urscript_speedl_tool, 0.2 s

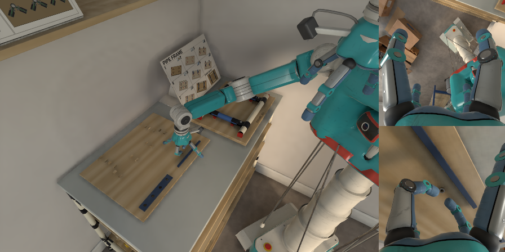R -30 790 650, 1 100 0, -44 0 -90, 17, tips 0 -15 111, 96 0 108, 0 15 111, -92 0 112. L 248 225 291, 0 100 0, -45 0 89, 126, tips 0 73 123, 73 0 123, 0 -73 123, -73 0 123. Base. Camera 1616, 0 70 72, 100 0 0

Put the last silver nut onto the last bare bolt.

speedl(in_tool([-0.002, -0.005, 0.058, -0.01, -0.03, -0.03]), a=5) # right
rq_move(221) # right
set_thumb([0.000, 0.000, 0.000]) # right
set_index([0.000, 0.000, 0.000]) # right
set_middle([0.000, 0.000, 0.000]) # right
set_ring([0.000, 0.000, 0.000]) # right
speedl(in_tool([0.000, 0.000, 0.000, 0.00, 0.00, 0.00]), a=5) # left
rq_move(0) # left
set_thumb([0.000, 0.000, 0.000]) # left
set_index([0.000, 0.000, 0.000]) # left
set_middle([0.000, 0.000, 0.000]) # left
set_ring([0.000, 0.000, 0.000]) # left
set_base([0.000, 0.000, 0.00])
